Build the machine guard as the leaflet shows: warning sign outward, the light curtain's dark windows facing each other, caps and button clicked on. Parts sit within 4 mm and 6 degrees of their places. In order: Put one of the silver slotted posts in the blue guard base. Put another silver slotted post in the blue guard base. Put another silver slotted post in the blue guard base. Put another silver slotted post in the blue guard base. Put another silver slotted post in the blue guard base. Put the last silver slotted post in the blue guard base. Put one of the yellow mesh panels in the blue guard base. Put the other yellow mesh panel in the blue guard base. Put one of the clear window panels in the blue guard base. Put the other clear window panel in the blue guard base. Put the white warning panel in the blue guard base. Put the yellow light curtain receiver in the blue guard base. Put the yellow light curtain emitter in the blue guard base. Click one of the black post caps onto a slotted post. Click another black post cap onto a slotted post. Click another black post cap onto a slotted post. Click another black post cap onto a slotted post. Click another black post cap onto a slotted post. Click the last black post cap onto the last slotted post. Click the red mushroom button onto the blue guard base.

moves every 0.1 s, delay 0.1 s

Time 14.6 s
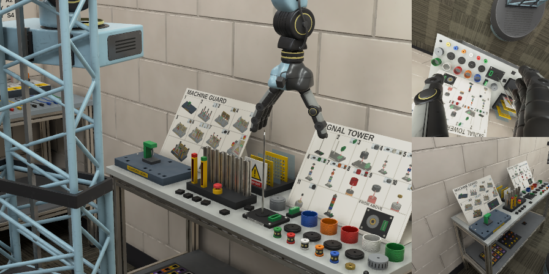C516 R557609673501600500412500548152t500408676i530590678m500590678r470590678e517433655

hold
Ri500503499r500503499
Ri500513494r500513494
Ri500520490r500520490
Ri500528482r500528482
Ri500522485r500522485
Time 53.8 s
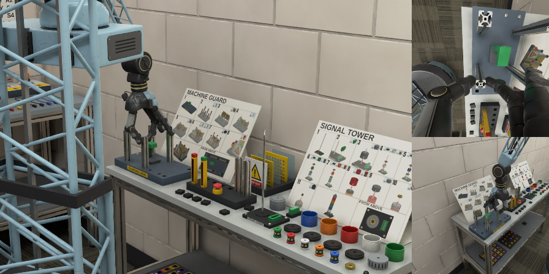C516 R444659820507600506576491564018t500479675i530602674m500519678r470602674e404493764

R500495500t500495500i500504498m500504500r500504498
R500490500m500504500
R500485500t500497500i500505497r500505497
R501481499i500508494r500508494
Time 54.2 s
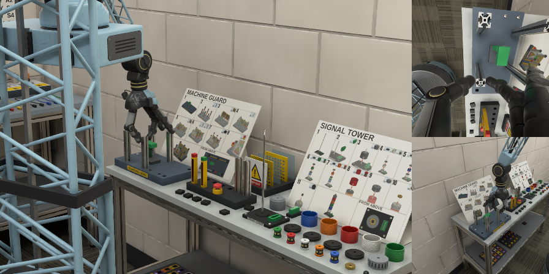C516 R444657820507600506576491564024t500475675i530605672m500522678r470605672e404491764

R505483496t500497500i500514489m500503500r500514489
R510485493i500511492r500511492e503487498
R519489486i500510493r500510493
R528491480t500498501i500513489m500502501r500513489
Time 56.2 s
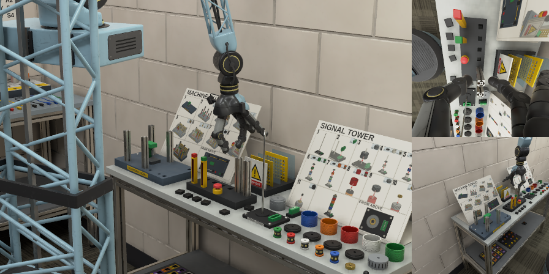C516 R524649763507600506576491565033t500471676i530623659m500527678r470623659e486471741

R506500496e505501497
Re500500500
hold
hold
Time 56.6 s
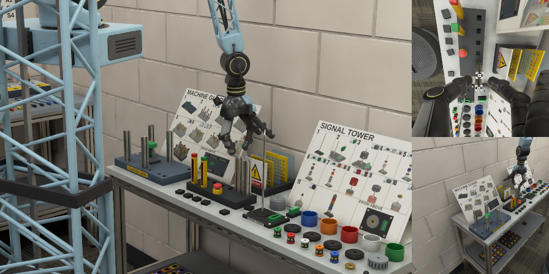C516 R528649761507600506576491564033t500471676i530623659m500527678r470623659e489471738

R500505500
R500511500501500499500
R500518500
R501520500t500503500i500502498m500497500r500502498
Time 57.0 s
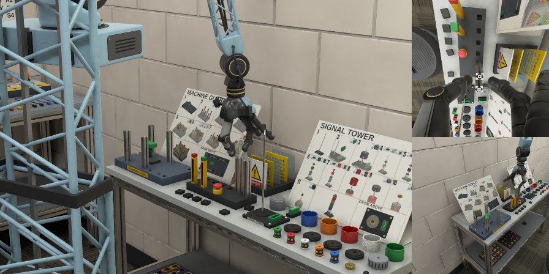C516 R527651761507600506576491564033t500471676i530623659m500527678r470623659e490473738

R501518500500500500500t500506500m500494500
R500513500
R499506500t500506500m500494500
R499502500t500506500m500494500
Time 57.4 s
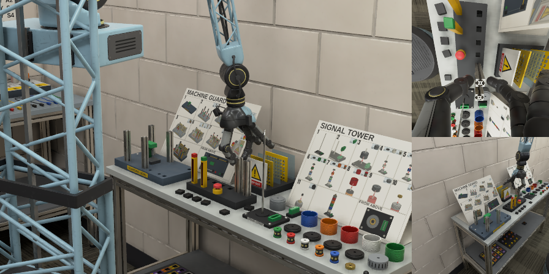C516 R528659761508600506576490564025t500475676i530622659m500523679r470622659e493480739

Rt500502499m500498499
Rt500507498i500501499m500489496r500501499
Rt500512495i500497502m500481492r500497502
Rt500517493i500493505m500474489r500493505
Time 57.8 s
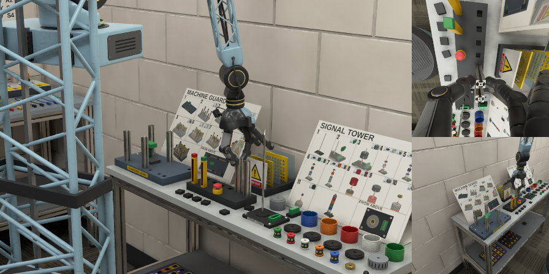C516 R527659761508600506576490564016t500479676i530621660m500518678r470621660e493480739

R500499500t500517493i500492506m500475489r500492506
R500494500i500495504r500495504
R500488500i500498501r500498501
R500482500m500477490
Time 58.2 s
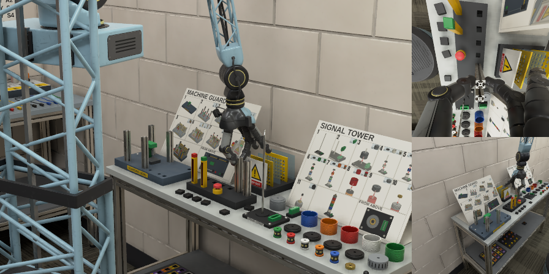C516 R527659761508600506576490564014t500480675i530609670m500517677r470609670e493479739

R500478500t500516494i500499500r500499500
R498477504i500495503r500495503e485482503
R494480509t500515494i500493504r500493504e479485508
R488484517
